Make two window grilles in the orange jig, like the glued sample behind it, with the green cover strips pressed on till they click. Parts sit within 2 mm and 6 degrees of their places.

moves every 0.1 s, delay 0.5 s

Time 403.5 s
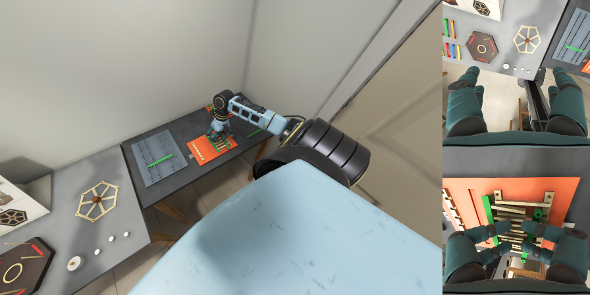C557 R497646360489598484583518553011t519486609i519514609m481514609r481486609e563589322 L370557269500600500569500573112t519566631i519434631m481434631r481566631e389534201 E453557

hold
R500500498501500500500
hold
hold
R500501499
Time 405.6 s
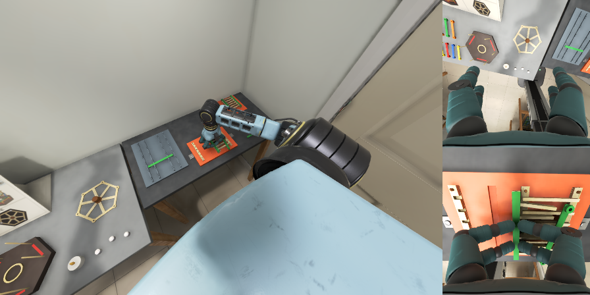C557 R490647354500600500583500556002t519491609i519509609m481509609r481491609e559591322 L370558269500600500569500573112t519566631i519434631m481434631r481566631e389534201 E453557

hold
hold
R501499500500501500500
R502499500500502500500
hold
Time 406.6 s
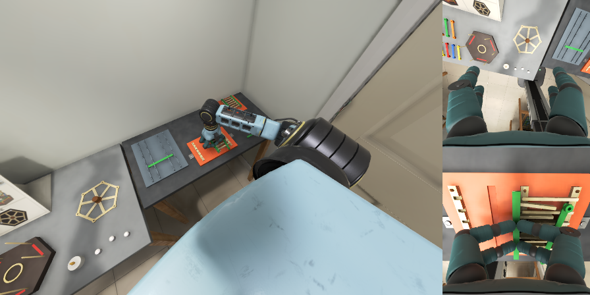C557 R490647354500600500583500555000t519492609i519508609m481508609r481492609e559591322 L370558269500600500569500573112t519566631i519434631m481434631r481566631e389534201 E453557

R499492498505500493500
R498489498505500492500
R498487498504500494500
R498487498503500495500
R499490499
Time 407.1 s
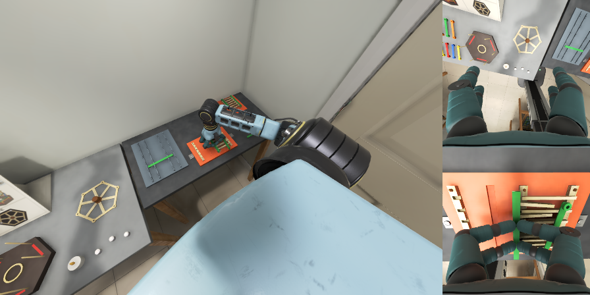C557 R491646354503600502584497555000t519492609i519509609m481508609r481492609e559591322 L370558269500600500569500573112t519566631i519434631m481434631r481566631e389534201 E453557

R500494499
hold
hold
hold
R500499499500496500500
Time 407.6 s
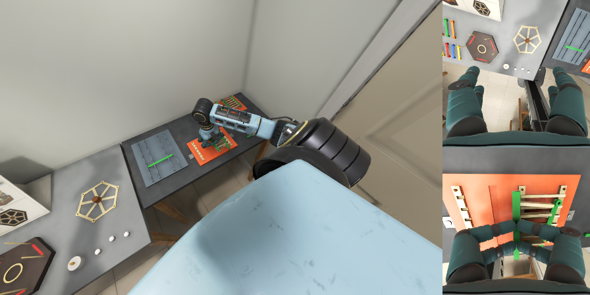C557 R490642354511599507583487554000t519492609i519509609m481508609r481492609e556591324 L370558269500600500569500573112t519566631i519434631m481434631r481566631e389534201 E453557

R500500499500492500500
R499500499500487500500
R499500498500482500500
R499499498500476500500
R499498497500471501500
R499498497500466501500
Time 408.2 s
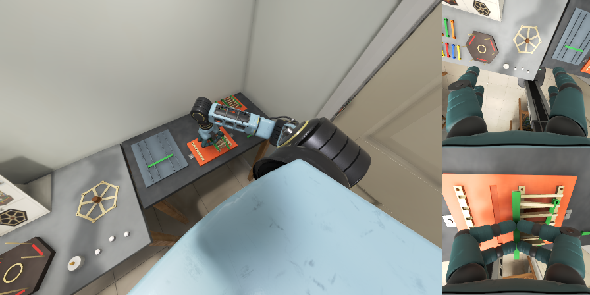C557 R490641354512599508582486555000t519492609i519509609m481508609r481492609e555591324 L370558269500600500569500573112t519566631i519434631m481434631r481566631e389534201 E453557

R499498497500463501500
R498499497499461500500
R498499498499460500500
R498499498499460500500
R498498498500460500500
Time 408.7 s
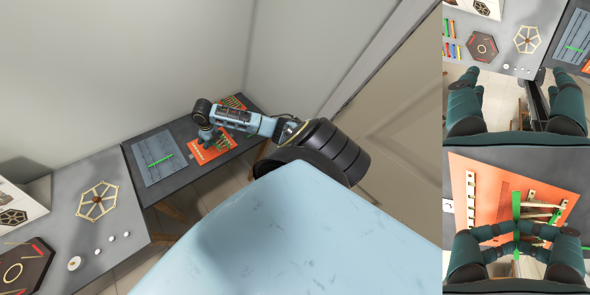C557 R489641354509599511563486576000t519492609i519509609m481508609r481492609e557589325 L370558269500600500569500573112t519566631i519434631m481434631r481566631e389534201 E453557

R498498497500460500500
R498498498500460500500
R498499498499460500500
R498499498499460500500
R498499498499460500500
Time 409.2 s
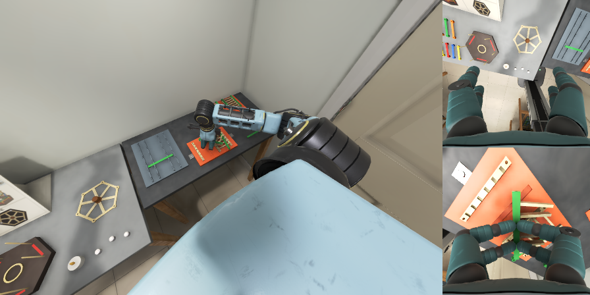C557 R488641353503599513516487598000t519492609i519509609m481508609r481492609e560585327 L370558269500600500569500573112t519566631i519434631m481434631r481566631e389534201 E453557

R498499498500460500500
R497500498500460500500
R498500498500460500500
R498500497499460500500
R498499498499460500500
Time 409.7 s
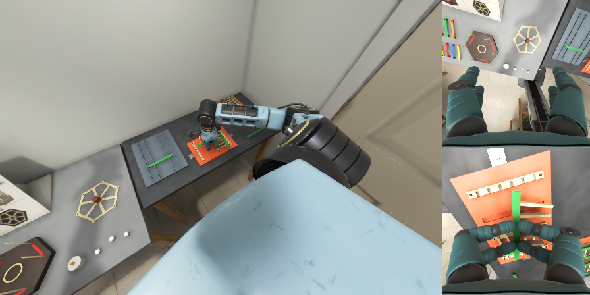C557 R487641353496599512463487592000t519492609i519509609m481508609r481492609e563581329 L370558269500600500569500573112t519566631i519434631m481434631r481566631e389534201 E453557

R497499498500460500500
R497500498500460500500
R497500498500460500500
R498500498500460499500
R498500498500460499500
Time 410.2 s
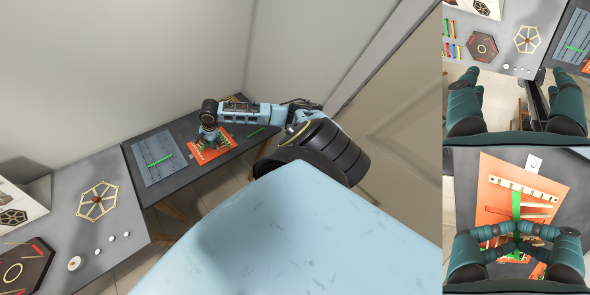C557 R485641353491599508420488559000t519492609i519509609m481508609r481492609e564578330 L370558269500600500569500573112t519566631i519434631m481434631r481566631e389534201 E453557

R498500498500461499500t500503498i500494496m500494495r500505497
R498499498500462500500
R498499498500464500500
R498499498500468500500
R498499498500473500500
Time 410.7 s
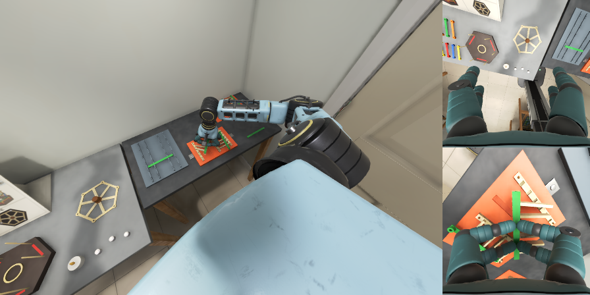C557 R484641352489599502401488510000t519492609i519509609m481508610r481492609e564576332 L370558269500600500569500573112t519566631i519434631m481434631r481566631e389534201 E453557

R498500498500479500500
R499500499501484500500
R499502499502490498500
R500505500502495497500
R500507499503498496500
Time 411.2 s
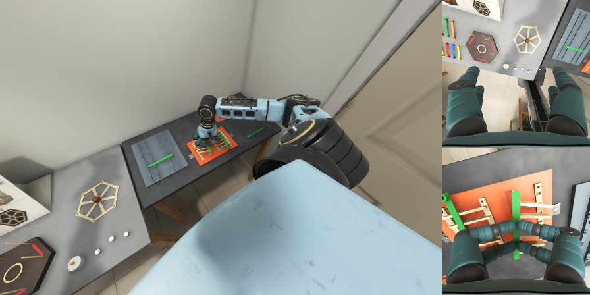C557 R483641352490599496408489462000t519492609i519508609m481508609r481492609e562575333 L370558269500600500569500573112t519566631i519434631m481434631r481566631e389534201 E453557

R500507499503499496500
R500505498
hold
hold
hold
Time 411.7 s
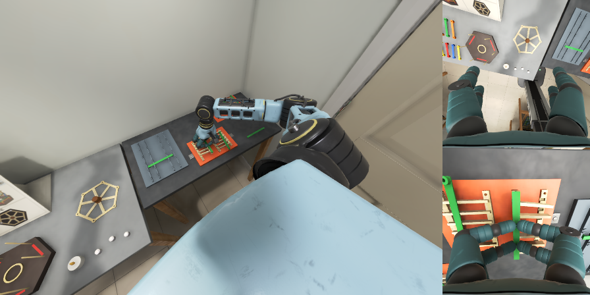C557 R482642351492600496416491446000t519492609i519508609m481508609r481492609e560576333 L370558269500600500569500573112t519566631i519434631m481434631r481566631e389534201 E453557

hold
R501502499501501497500
R501504500503501495500
R501505500503501495500
R500504500502500496500
R500503499
R500503499
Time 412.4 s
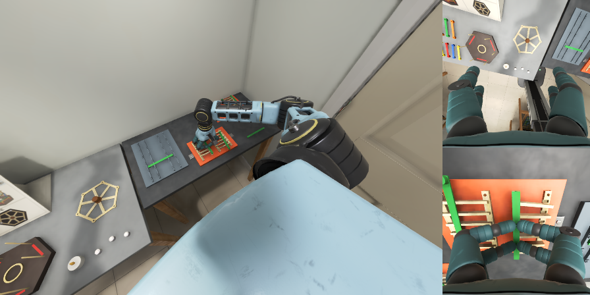C557 R482644351495600498416495445000t519492609i519508609m481508609r481492609e558577333 L370558269500600500569500573112t519566631i519434631m481434631r481566631e389534201 E453557

R501502499
R501502500
hold
hold
hold
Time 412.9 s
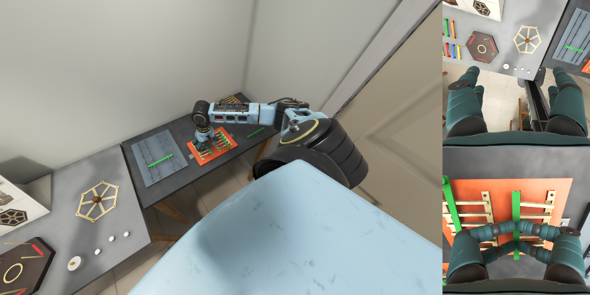C557 R482646351501600500416501446000t519492609i519508609m481508609r481492609e556579333 L370558269500600500569500573112t519566631i519434631m481434631r481566631e389534201 E453557

hold
R501499498
hold
R502499497
hold
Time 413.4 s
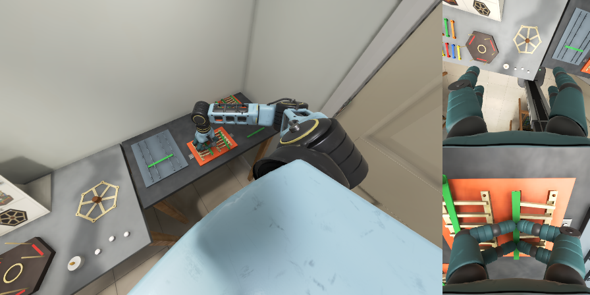C557 R482647352501600500416501446000t519492609i519508609m481508609r481492609e556579333 L370558269500600500569500573112t519566631i519434631m481434631r481566631e389534201 E453557

R502499497
hold
hold
R502499498
hold
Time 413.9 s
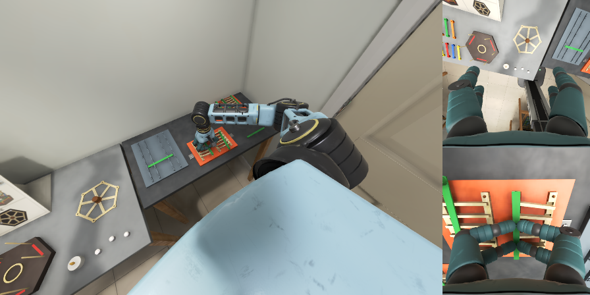C557 R483647351501600500416501446000t519492609i519508609m481508609r481492609e556579333 L370558269500600500569500573112t519566631i519434631m481434631r481566631e389534201 E453557

R502499498
hold
hold
hold
R500500499
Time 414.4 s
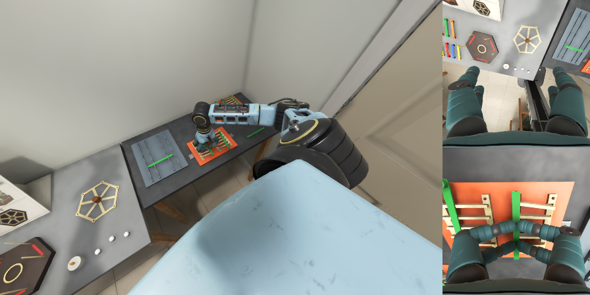C557 R483647351501600500416501446000t519492609i519508609m481508609r481492609e556579333 L370558269500600500569500573112t519566631i519434631m481434631r481566631e389534201 E453557

R500501500
R499501500
R499501500
R498500500
R498500500
R498500501
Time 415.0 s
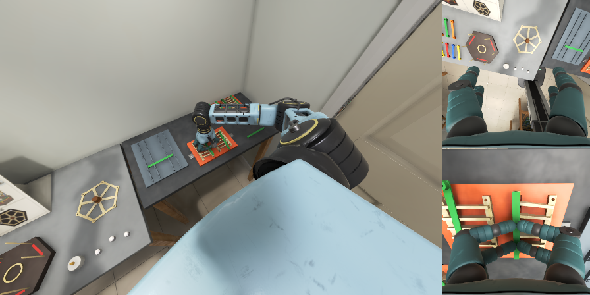C557 R483647350501600500416501446000t519492609i519508609m481508609r481492609e557579333 L370558269500600500569500573112t519566631i519434631m481434631r481566631e389534201 E453557

R498500501
hold
hold
hold
R500500499
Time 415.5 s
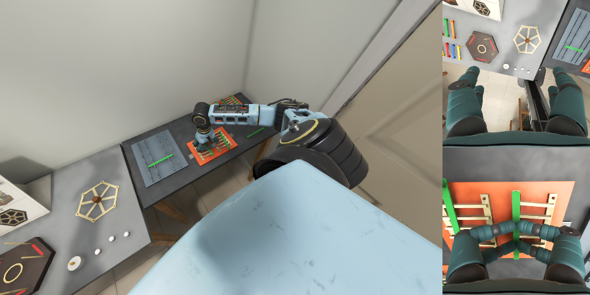C557 R483647351501600500416501446000t519492609i519508609m481508609r481492609e556579333 L370558269500600500569500573112t519566631i519434631m481434631r481566631e389534201 E453557

hold
hold
hold
R501499500
hold
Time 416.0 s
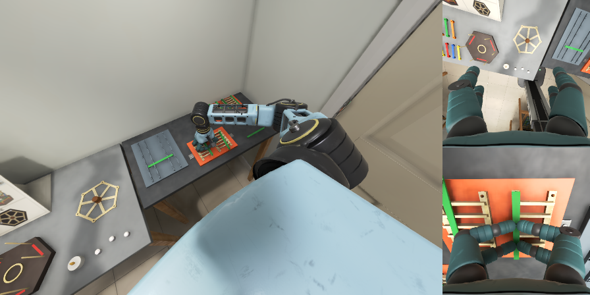C557 R482647351501600500416501446000t519492609i519508609m481508609r481492609e555579333 L370558269500600500569500573112t519566631i519434631m481434631r481566631e389534201 E453557

R501500501
hold
hold
hold
hold
R500500499
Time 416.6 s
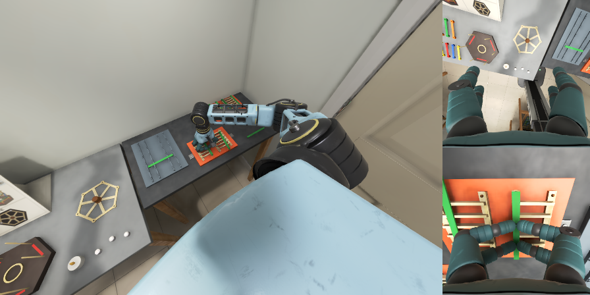C557 R482647351501600500416501446000t519492609i519508609m481508609r481492609e555579333 L370558269500600500569500573112t519566631i519434631m481434631r481566631e389534201 E453557

R500501500
R500502500
hold
R500502499
R500503499
R500504499
R501504499
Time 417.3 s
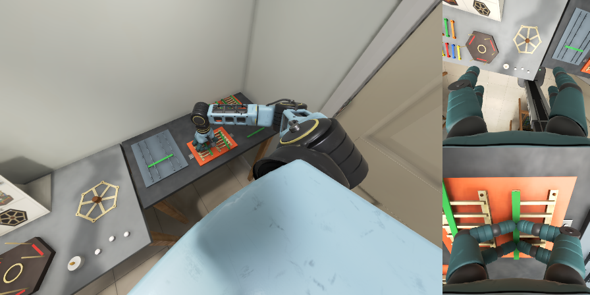C557 R482648352501600500416501446000t519492609i519508609m481508609r481492609e555580333 L370558269500600500569500573112t519566631i519434631m481434631r481566631e389534201 E453557

R500504500
R500500500
hold
hold
hold
hold
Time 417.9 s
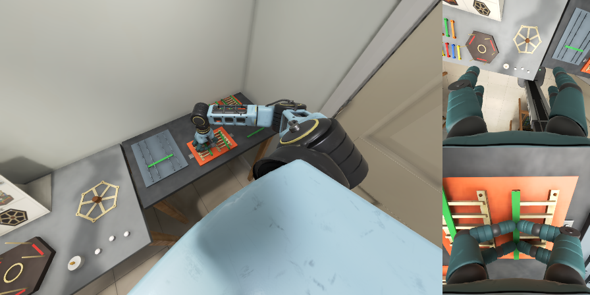C557 R482648352501600501416501446000t519492609i519508609m481508609r481492609e555580333 L370558269500600500569500573112t519566631i519434631m481434631r481566631e389534202 E453557

hold
R501499499t500502499i500497498m500497498r500503498
R501498499t500501500i500499500m500499500r500501500
Rt500498500i500502500m500502500r500498500
R500497499t500496500i500504500m500504500r500496500
R497490498t500491500i500508500m500508500r500492500
R491483495500502500500t500491500i500510500m500510500r500491500
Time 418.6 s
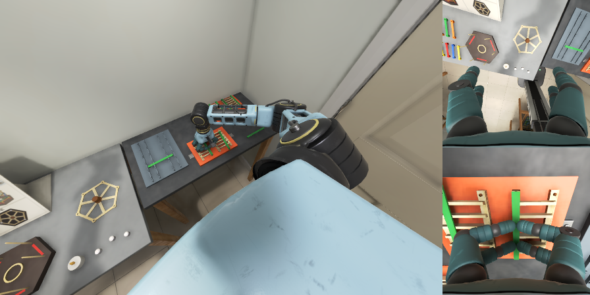C557 R482648352501600500416501446000t519492609i519508609m481508609r481492609e555580333 L370558269500600500569500573112t519566631i519434631m481434631r481566631e389534202 E453557

R479480491500514500500
R466482486500527500500
R456487483500538501500
R452492480500543501500
R451496480500545501500
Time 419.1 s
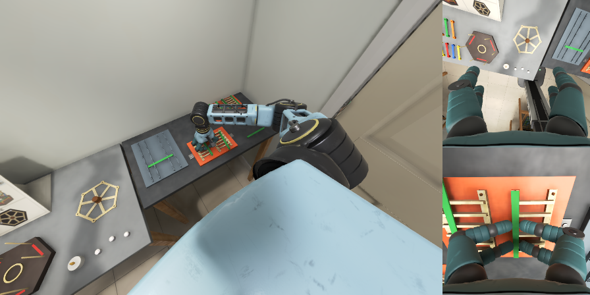C557 R481647351501600500416501446011t519486609i519513609m481513609r481487609e555580333 L370558269500600500569500573112t519566631i519434631m481434631r481566631e389534201 E453557

R451497479500546501500
R450498479501546501500
R449498478501546501500
R449498478501546501500
R450499478501546500500
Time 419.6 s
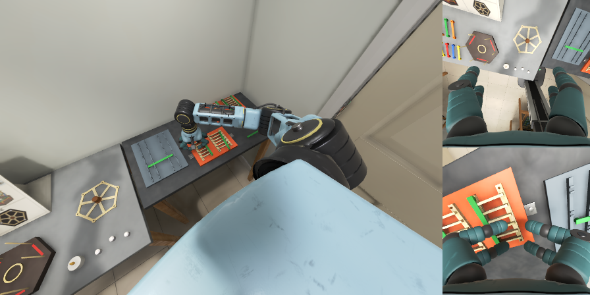C557 R468641346501600500402501482022t519481609i519519609m481519609r481481609e545584332 L370558269500600500569500573112t519566631i519434631m481434631r481566631e389534201 E453557

R450502478501546501500
R453507479501544501500
R460514483501536501500
R470520487501526501500
R482520493501515501500
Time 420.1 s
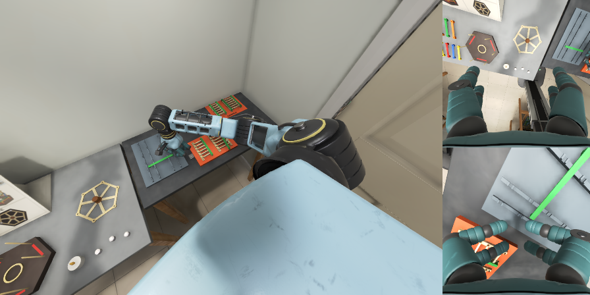C557 R448641339500600500410500543022t519481609i519519609m481519609r481481609e525590326 L370558269500600500569500573112t519566631i519434631m481434631r481566631e389534201 E453557

R492517497
R498513500
R501509500
R501505500500500501500
hold
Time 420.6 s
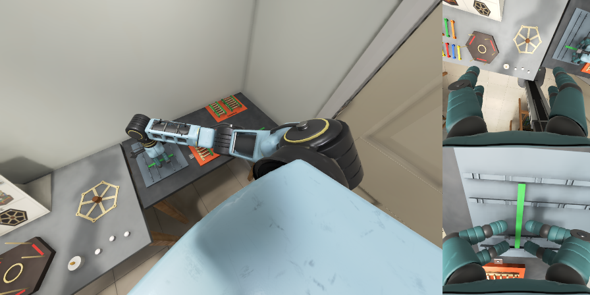C557 R432645332501600500442500582022t519481609i519519609m481519609r481481609e508590317 L370558269500600500569500573112t519566631i519434631m481434631r481566631e390534201 E453557

hold
hold
hold
hold
hold
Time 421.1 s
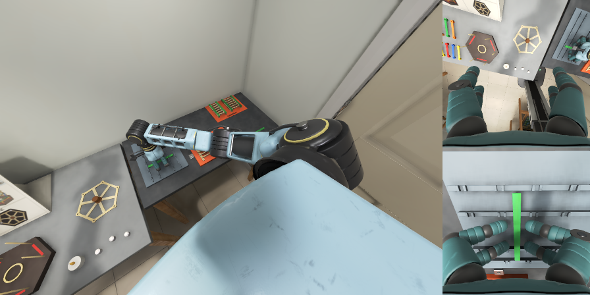C557 R430650331500600501446500584022t519481609i519519609m481519609r481481609e505591315 L370558269500600500569500573112t519566631i519434631m481434631r481566631e389534201 E453557

R502499500
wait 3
R502500501t500505500i500495500m500495500r500505500
R501501501
Rt500505500i500495500m500495500r500505500
Rt500505500i500495500m500495500r500505500
Rt500505500i500495500m500495500r500505500
Rt500505500i500495500m500495500r500505500
Rt500505500i500495500m500495500r500505500
Rt500501499i500499499m500499499r500501499
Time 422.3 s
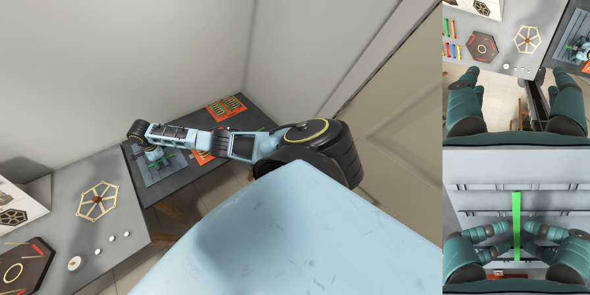C557 R430650332500600501446499584016t519485609i519516609m481516609r481484609e505591315 L370558269500600500569500573112t519566631i519434631m481434631r481566631e390534201 E453557

Rt500501498i500497497m500498497r500503497
Rt500501498i500497497m500497497r500503497
R501500500t500502499i500496498m500496498r500504498
R502498500i500497499m500497499r500502499
R502497500t500502499r500503498
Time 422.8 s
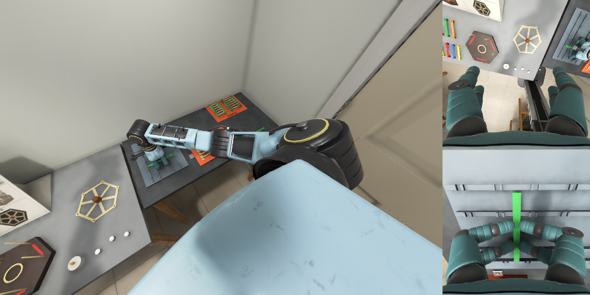C557 R430650332500600501446499584003t519491610i519511610m481510609r481490610e505591315 L370558269500600500569500573112t519566631i519434631m481434631r481566631e390534201 E453557

R502495500i500496498m500496498r500504498
R502489500
R504483501500498500500
R512479503500489500500
R522479506500477500500
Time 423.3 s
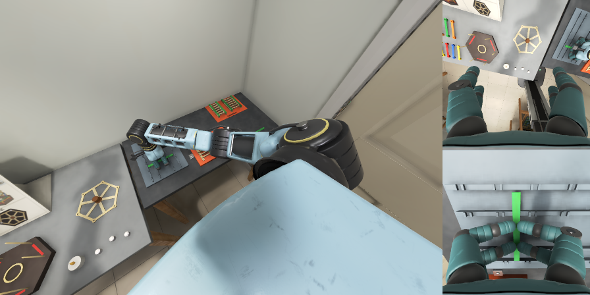C557 R430650332500600501446499584001t519492608i519509608m481509608r481492608e505591315 L370558269500600500569500573112t519566631i519434631m481434631r481566631e390534201 E453557

R532483509500466500500e530498522
R538487511500458500500
R541492512500455499500
R543495512500453499500
R544498512499453499500
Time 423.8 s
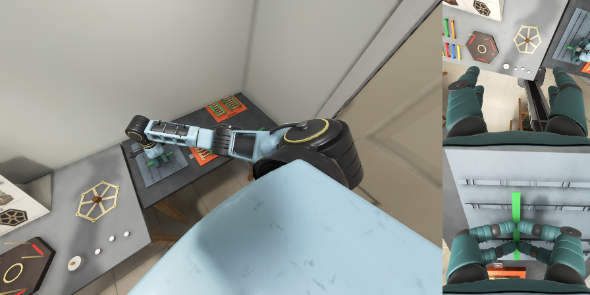C557 R432645333500600501441499581001t519492608i519509608m481509608r481492608e507591316 L370558269500600500569500573112t519566631i519434631m481434631r481566631e390534201 E453557

R544499513499452499500
R544500512499452499500
R543500512500452499500
R543501513500453499500
R543503513500454499500
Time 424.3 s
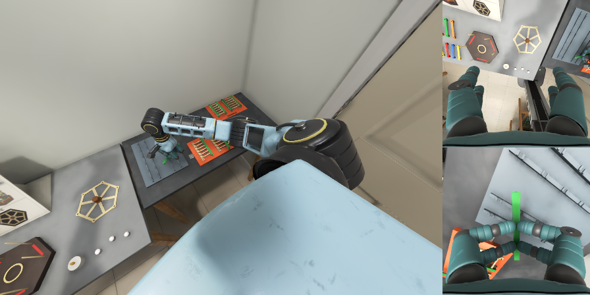C557 R446641337499600501407498538001t519492608i519509608m481509608r481492608e520590325 L370558269500600500569500573112t519566631i519434631m481434631r481566631e389534201 E453557

R539508512500462499500
R532512509500472499500
R522512506499484499500
R511509503
R505506501
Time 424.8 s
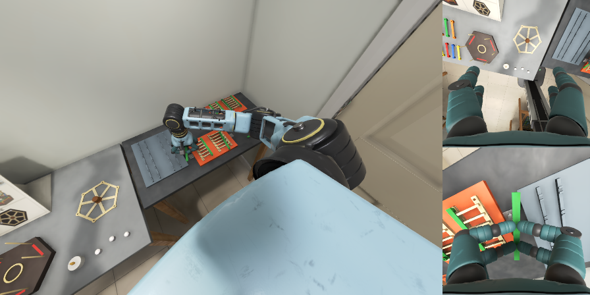C557 R462641342499600501403499475001t519492608i519509608m481509608r481492608e537586331 L370558269500600500569500573112t519566631i519434631m481434631r481566631e389534201 E453557

R501504500
hold
hold
R501500499
hold
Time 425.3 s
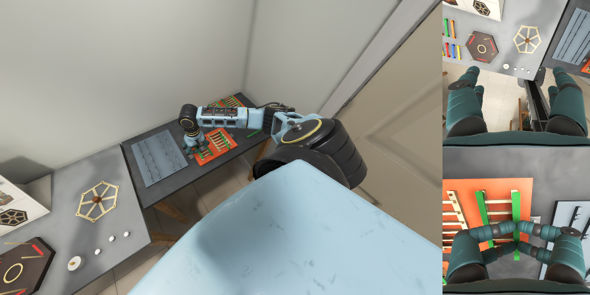C557 R471645345500600500416500446001t519492608i519509608m481509608r481492609e547583333 L370558269500600500569500573112t519566631i519434631m481434631r481566631e389534201 E453557

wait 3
R500499499
hold
hold
R500500499
R501501499
R502503499
R502504499
R501504499
R501503499
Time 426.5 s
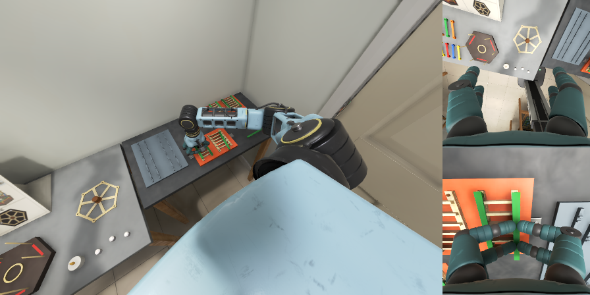C557 R471646345500600500416500446001t519492608i519509608m481509608r481492609e547583333 L370558269500600500569500573112t519566631i519434631m481434631r481566631e389534201 E453557

R501503499
R501503499
R501504500
R501504500
R501504499
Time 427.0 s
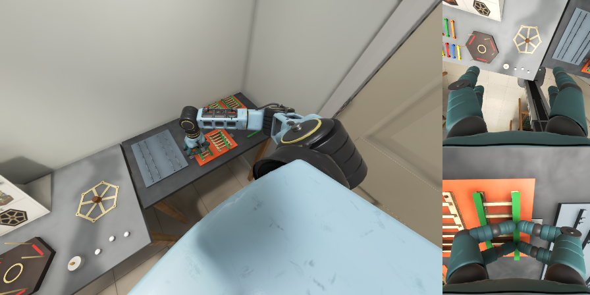C557 R472647345500600500416500446001t519492608i519509608m481509608r481492609e547583332 L370558269500600500569500573112t519566631i519434631m481434631r481566631e389534201 E453557

R501504499
hold
R500503499
R500500499
hold
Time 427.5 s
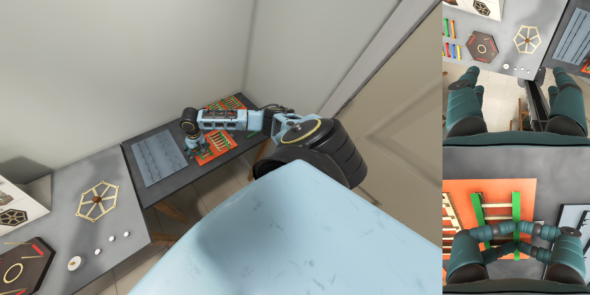C557 R472648345500600500416500446001t519492608i519509608m481509608r481492608e547584332 L370558269500600500569500573112t519566631i519434631m481434631r481566631e389534201 E453557

hold
hold
R501500499
hold
Rt500501500i500497498m500497498r500503498
